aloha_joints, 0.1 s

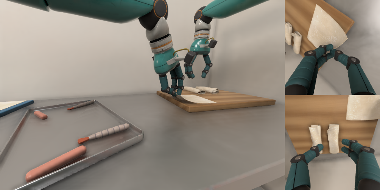R joints 126 77 -101 64 111 -88 -74, 601 -427 951, 0 0 -100, 10 99 0, 47, tips 0 -33 145, 12 32 146, -12 31 147. L joints 120 15 -77 73 85 -61 18, 507 -247 896, 19 -44 -88, -35 81 -48, 0, tips 0 2 145, 12 -6 147, -12 -3 146. Torso joints 388. Base. Head -18 12. Camera 185 -29 966, 93 -30 -21, -31 -95 0
[2.099, 0.269, -1.341, 1.268, 1.478, -1.070, 0.321, 0.00, 0.000, 0.002, 0.145, 0.012, -0.006, 0.147, -0.012, -0.003, 0.146, 2.191, 1.343, -1.766, 1.110, 1.940, -1.529, -1.287, 0.37, 0.000, -0.033, 0.145, 0.012, 0.032, 0.146, -0.012, 0.031, 0.147, 0.388, 0.000, 0.000, 0.000, -0.313, 0.209]

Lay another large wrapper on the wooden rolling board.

[2.078, 0.292, -1.342, 1.307, 1.463, -1.044, 0.319, 0.00, 0.000, -0.004, 0.142, 0.012, 0.000, 0.145, -0.012, -0.001, 0.145, 2.191, 1.343, -1.766, 1.110, 1.939, -1.529, -1.287, 0.38, 0.000, -0.033, 0.145, 0.012, 0.032, 0.146, -0.012, 0.032, 0.147, 0.388, 0.000, 0.000, 0.000, -0.312, 0.209]
